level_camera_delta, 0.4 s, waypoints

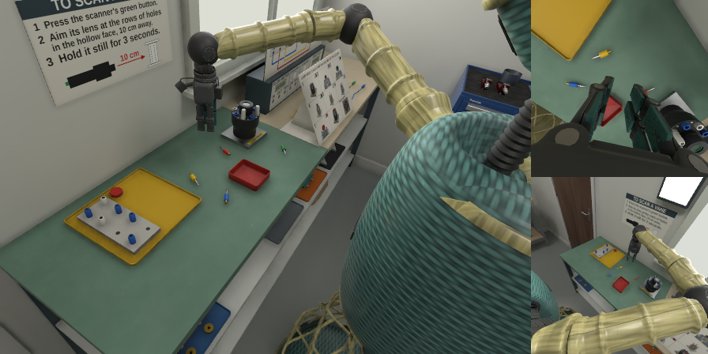R -132 544 853, 1 100 1, 6 -1 100, 30. Camera 743, 7 66 75, 99 -10 0

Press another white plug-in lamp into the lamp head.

R409510389499493501500
